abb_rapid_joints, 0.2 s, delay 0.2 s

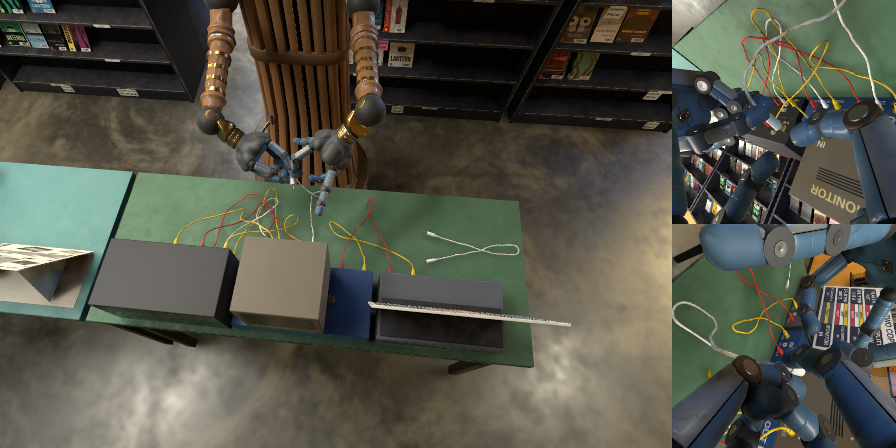R joints 11 -19 -14 99 63 -62 -29, 478 53 998, 35 84 -40, 87 -14 47, 0, tips 0 16 152, 11 0 179, 0 -24 111, -10 0 178. L joints 5 -19 2 114 45 -77 -82, 497 101 1027, 38 -64 -67, -15 67 -73, 26, tips 0 23 163, 144 0 160, 0 -23 163, -144 0 160. Torso joints 677. Base. Camera 1106 288 2061, -41 -7 -91, -10 99 -3
T_ROB_R: MoveAbsJ [10.8,-19.0,-14.2,99.4,63.3,-62.5,-29.2], vmax, fine, tool0;
T_ROB_R: g_MoveTo 0.0;
T_ROB_R: Set_thumb [0.0,16.4,152.4];
T_ROB_R: Set_index [10.5,0.4,178.9];
T_ROB_R: Set_middle [-0.1,-24.0,111.3];
T_ROB_R: Set_ring [-9.6,0.2,178.2];
T_ROB_L: MoveAbsJ [4.8,-18.6,2.3,114.2,45.4,-76.7,-82.0], vmax, fine, tool0;
T_ROB_L: g_MoveTo 25.7;
T_ROB_L: Set_thumb [0.0,22.7,163.1];
T_ROB_L: Set_index [143.6,-0.1,159.8];
T_ROB_L: Set_middle [-0.2,-22.5,162.7];
T_ROB_L: Set_ring [-143.5,0.3,159.8];
Set_torso [676.7];
Set_base [0.0,0.0,0.0];

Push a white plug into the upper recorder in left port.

T_ROB_R: MoveAbsJ [10.7,-19.0,-14.5,99.4,63.0,-62.1,-28.9], vmax, fine, tool0;
T_ROB_R: Set_thumb [0.0,19.4,149.9];
T_ROB_R: Set_index [-4.9,0.8,169.2];
T_ROB_R: Set_middle [-0.1,-25.7,113.1];
T_ROB_R: Set_ring [5.6,-0.1,168.7];
T_ROB_L: MoveAbsJ [4.9,-18.5,2.6,114.0,45.7,-76.9,-82.3], vmax, fine, tool0;
T_ROB_L: g_MoveTo 25.8;
T_ROB_L: Set_thumb [0.0,22.8,163.2];
T_ROB_L: Set_index [146.2,-0.1,157.2];
T_ROB_L: Set_middle [-0.2,-22.6,162.4];
T_ROB_L: Set_ring [-146.5,0.3,157.0];
Set_base [-0.8,-49.1,0.0];
